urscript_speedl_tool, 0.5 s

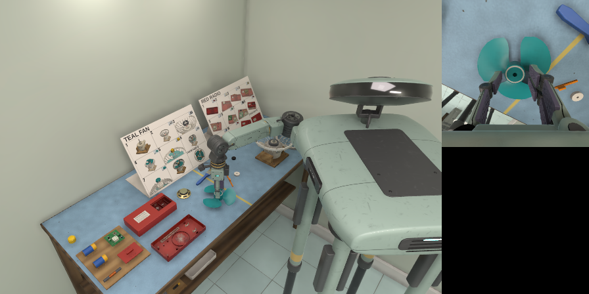R -14 996 1052, 0 100 0, 9 0 100, 52. Base. Camera 1043, 0 58 81, 100 0 0

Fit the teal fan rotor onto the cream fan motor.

speedl(in_tool([-0.001, 0.001, 0.001, 0.00, 0.01, 0.00]), a=5)
rq_move(190)
set_base([0.000, 0.000, 0.000])
